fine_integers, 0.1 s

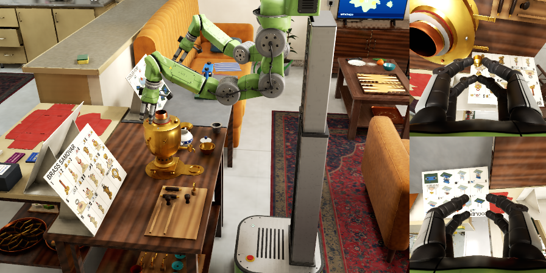R 609 -420 351, 52 -3 -85, 5 100 0, 30, tips 18 -23 147, 18 23 147, -18 23 147, -18 -23 146. L 607 202 313, 22 2 -97, -9 100 0, 13, tips 19 14 147, 18 -15 147, -18 -7 144, -18 6 144. Base. Camera 107 1730 1111, 14 -86 -49, -99 -15 -2
60859,-42030,35094,630,25939,-197,2962,1836,-2290,14661,1842,2272,14670,-1842,2331,14663,-1842,-2317,14646,60705,20233,31343,-1364,29134,174,1254,1870,1387,14672,1842,-1467,14656,-1842,-675,14379,-1842,607,14363,0,0,0

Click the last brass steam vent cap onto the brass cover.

60837,-42013,35103,624,25937,-193,2950,1835,-2221,14668,1842,2289,14670,-1842,2395,14676,-1842,-2324,14641,62946,15946,34268,485,29161,-162,50,1867,577,14349,1842,-351,14227,-1842,-345,14223,-1842,259,14228,0,22,2
